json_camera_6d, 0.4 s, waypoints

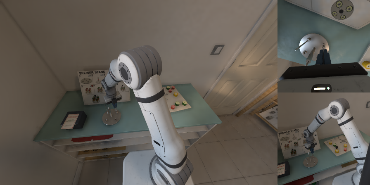R -186 107 726, 0 73 69, 86 -36 37, 3. Base. Camera 671, 0 -73 -69
{"arm": {"position": [-0.186, 0.107, 0.726], "rotation": [-0.515, -0.589, 0.623, 0.857, -0.356, 0.373], "gripper": 0.003}, "base": [0.000, 0.000, 0.000]}

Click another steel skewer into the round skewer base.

{"arm": {"position": [-0.187, 0.110, 0.730], "rotation": [-0.515, -0.589, 0.622, 0.857, -0.356, 0.373], "gripper": 0.000}, "base": [0.000, 0.000, 0.000]}
